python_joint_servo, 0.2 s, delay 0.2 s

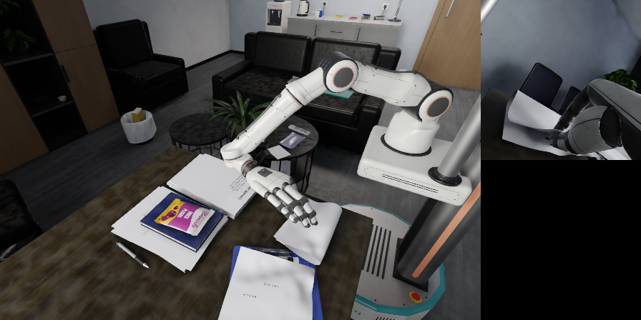R joints -38 66 71 -76 -128 87, 309 470 791, -64 18 -75, -69 30 66, 40, tips 22 60 178, 24 79 179, 6 162 176, -19 160 169, -40 151 143. Torso joints 470. Camera 173 1021 1416, 42 -68 -60, -86 -51 -1
arm.servo_j([-0.667, 1.146, 1.233, -1.331, -2.239, 1.510])
arm.gripper.move(0.040)
arm.move_thumb(0.022, 0.060, 0.178)
arm.move_index(0.024, 0.079, 0.179)
arm.move_middle(0.006, 0.162, 0.176)
arm.move_ring(-0.019, 0.160, 0.169)
arm.move_little(-0.040, 0.151, 0.143)
torso.move(0.470)

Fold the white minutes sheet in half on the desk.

arm.servo_j([-0.685, 1.103, 1.284, -1.427, -2.141, 1.420])
arm.gripper.move(0.025)
arm.move_thumb(0.026, 0.100, 0.160)
arm.move_index(0.030, 0.042, 0.161)
arm.move_middle(0.006, 0.161, 0.176)
arm.move_little(-0.041, 0.153, 0.142)
